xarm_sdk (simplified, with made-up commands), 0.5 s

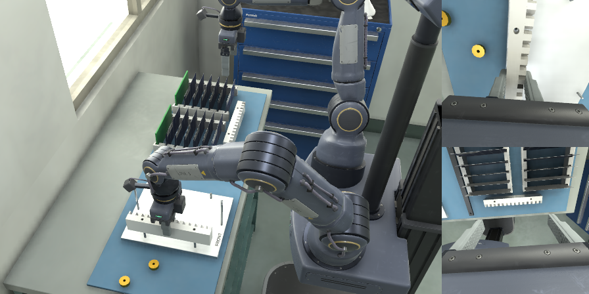R 434 -297 277, 0 0 -100, 0 -100 0, 110. L 485 211 87, 0 0 -100, -1 -100 0, 28. Base. Camera 197 908 1058, 16 -72 -68, -98 -22 0
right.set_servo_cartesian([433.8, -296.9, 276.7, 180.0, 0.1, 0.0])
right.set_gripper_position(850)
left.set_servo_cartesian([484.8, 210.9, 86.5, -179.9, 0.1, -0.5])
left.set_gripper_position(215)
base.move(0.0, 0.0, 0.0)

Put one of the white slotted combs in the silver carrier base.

right.set_servo_cartesian([433.7, -296.7, 276.8, 180.0, 0.1, 0.0])
left.set_servo_cartesian([485.1, 210.3, 60.4, -179.9, 0.0, -0.5])
left.set_gripper_position(0)
base.move(0.0, 0.1, 0.0)
